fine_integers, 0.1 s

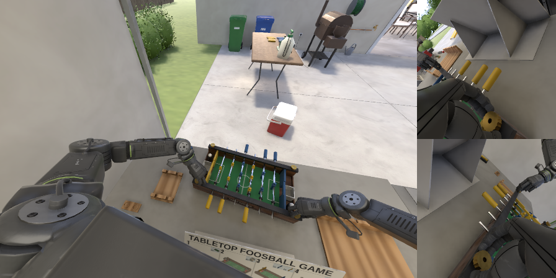R 398 -262 105, 1 0 -100, -13 99 0, 27, tips 13 18 105, 20 57 106, 4 59 106, -9 36 47, -19 35 43. L 387 189 105, 0 1 -100, 33 94 1, 26, tips 11 -20 104, 20 -57 105, 5 -61 106, -9 -35 48, -18 -34 43. Base. Camera 127 28 746, 62 24 -75, 36 -93 0
39831,-26216,10480,-2117,31273,44,2710,1276,1818,10451,2010,5720,10561,431,5855,10584,-872,3578,4750,-1851,3520,4298,38702,18862,10512,-5238,-30949,-231,2640,1129,-1980,10427,1972,-5691,10499,530,-6069,10614,-871,-3489,4782,-1810,-3437,4338,0,0,0

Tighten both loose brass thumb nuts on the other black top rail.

39787,-26169,10522,-8445,30201,72,3926,1277,1355,10447,2010,6620,10461,531,6455,10484,-872,3378,5250,-1751,3320,4798,38618,18994,10561,4038,-31122,-96,3906,1229,-1380,10427,1928,-6558,10502,532,-6475,10513,-871,-3389,5282,-1810,-3337,4738,-1,3,1
